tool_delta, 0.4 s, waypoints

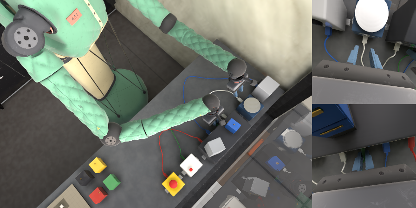R 208 1285 300, 23 94 -25, -73 0 -69, 9. L 334 1234 456, 23 94 -24, -72 0 -69, 33. Base. Camera 1336, -9 95 31, 100 9 0

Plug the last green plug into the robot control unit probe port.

R504500501500501500491 L501500501500500500500 B500500500
